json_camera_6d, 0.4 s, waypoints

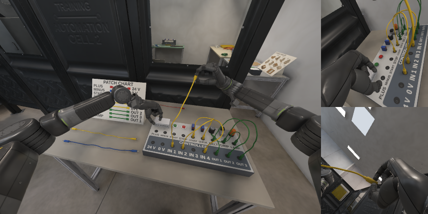R 148 -140 472, -98 -2 22, -16 -60 -78, 1, tips 18 34 106, 19 55 108, 7 45 63, -10 43 56, -22 42 51. L -20 70 558, 25 85 47, -82 44 -36, 12, tips 16 -27 124, 15 -66 125, 6 -43 74, -10 -40 66, -22 -40 58. Base. Head 0 34. Camera 1384, 0 -79 -61
{"right": {"position": [0.148, -0.140, 0.472], "rotation": [-0.151, 0.799, -0.583, -0.160, -0.601, -0.783], "gripper": 0.001, "thumb": [0.018, 0.034, 0.106], "index": [0.019, 0.055, 0.108], "middle": [0.007, 0.045, 0.063], "ring": [-0.010, 0.043, 0.056], "little": [-0.022, 0.042, 0.051]}, "left": {"position": [-0.020, 0.070, 0.558], "rotation": [0.515, 0.295, -0.805, -0.820, 0.444, -0.362], "gripper": 0.012, "thumb": [0.016, -0.027, 0.124], "index": [0.015, -0.066, 0.125], "middle": [0.006, -0.043, 0.074], "ring": [-0.010, -0.040, 0.066], "little": [-0.022, -0.040, 0.058]}, "base": [0.000, 0.000, 0.000], "head": [-0.001, 0.601]}

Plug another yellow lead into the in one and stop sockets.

{"right": {"position": [0.131, -0.106, 0.493], "rotation": [-0.079, 0.587, -0.806, -0.314, -0.782, -0.539], "gripper": 0.000, "thumb": [0.020, 0.049, 0.098], "index": [0.023, 0.040, 0.096], "middle": [0.007, 0.045, 0.064], "ring": [-0.010, 0.043, 0.056], "little": [-0.021, 0.041, 0.052]}, "left": {"position": [0.001, -0.005, 0.511], "rotation": [0.360, 0.626, -0.692, -0.879, 0.476, -0.026], "gripper": 0.011, "thumb": [0.016, -0.027, 0.124], "index": [0.015, -0.067, 0.125], "middle": [0.006, -0.043, 0.074], "ring": [-0.010, -0.040, 0.066], "little": [-0.021, -0.039, 0.060]}, "base": [0.000, 0.000, 0.000], "head": [-0.003, 0.601]}
